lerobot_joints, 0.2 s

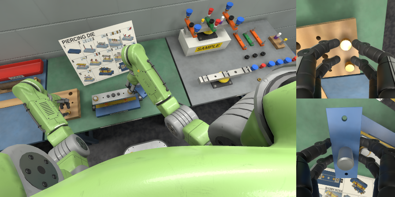R joints -23 -14 57 68 124 143 29, 452 -44 161, 0 0 -100, -46 89 -1, 44, tips 18 -30 146, 18 30 147, -18 30 146, -18 -30 146. L joints 28 -14 53 61 137 124 98, 433 388 93, 0 0 -100, -98 18 1, 21, tips 18 18 146, 18 -18 147, -18 -18 146, -18 18 146. Torso joints 836. Base. Head -13 67. Camera 91 -12 838, 38 -9 -92, -23 -97 0
{"right_j1.pos": -22.8, "right_j2.pos": -13.8, "right_j3.pos": 56.5, "right_j4.pos": 67.9, "right_j5.pos": 123.6, "right_j6.pos": 142.8, "right_j7.pos": 29.0, "right_grip.pos": 35, "right_thumb_x.pos": 18.1, "right_thumb_y.pos": -29.9, "right_thumb_z.pos": 146.2, "right_index_x.pos": 18.4, "right_index_y.pos": 29.7, "right_index_z.pos": 146.5, "right_middle_x.pos": -18.4, "right_middle_y.pos": 29.8, "right_middle_z.pos": 146.2, "right_ring_x.pos": -18.4, "right_ring_y.pos": -29.8, "right_ring_z.pos": 146.3, "left_j1.pos": 28.3, "left_j2.pos": -14.1, "left_j3.pos": 52.5, "left_j4.pos": 61.2, "left_j5.pos": 136.6, "left_j6.pos": 123.9, "left_j7.pos": 98.2, "left_grip.pos": 16, "left_thumb_x.pos": 18.3, "left_thumb_y.pos": 18.1, "left_thumb_z.pos": 146.2, "left_index_x.pos": 18.4, "left_index_y.pos": -18.4, "left_index_z.pos": 146.5, "left_middle_x.pos": -18.4, "left_middle_y.pos": -17.8, "left_middle_z.pos": 146.3, "left_ring_x.pos": -18.4, "left_ring_y.pos": 17.8, "left_ring_z.pos": 146.4, "t1.pos": 836.4, "forward.pos": 0.0, "left.pos": 0.0, "turn_left.pos": 0.0, "pan.pos": -13.4, "tilt.pos": 67.1}

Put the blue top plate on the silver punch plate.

{"right_j1.pos": -25.8, "right_j2.pos": -12.3, "right_j3.pos": 57.7, "right_j4.pos": 65.1, "right_j5.pos": 123.7, "right_j6.pos": 142.6, "right_j7.pos": 22.6, "right_grip.pos": 23, "right_thumb_x.pos": 18.1, "right_thumb_y.pos": -6.8, "right_thumb_z.pos": 138.0, "right_index_x.pos": 18.4, "right_index_y.pos": -3.2, "right_index_z.pos": 133.6, "right_middle_x.pos": -18.4, "right_middle_y.pos": -2.4, "right_middle_z.pos": 133.8, "right_ring_x.pos": -18.4, "right_ring_y.pos": 3.3, "right_ring_z.pos": 133.0, "left_j1.pos": 28.4, "left_j2.pos": -14.2, "left_j3.pos": 52.5, "left_j4.pos": 61.3, "left_j5.pos": 136.7, "left_j6.pos": 123.8, "left_j7.pos": 98.2, "left_grip.pos": 16, "left_thumb_x.pos": 18.3, "left_thumb_y.pos": 18.1, "left_thumb_z.pos": 146.3, "left_index_x.pos": 18.4, "left_index_y.pos": -19.0, "left_index_z.pos": 146.4, "left_middle_x.pos": -18.4, "left_middle_y.pos": -18.1, "left_middle_z.pos": 146.4, "left_ring_x.pos": -18.4, "left_ring_y.pos": 18.1, "left_ring_z.pos": 146.5, "t1.pos": 836.7, "forward.pos": 0.0, "left.pos": 0.0, "turn_left.pos": 0.0, "pan.pos": -13.4, "tilt.pos": 67.0}
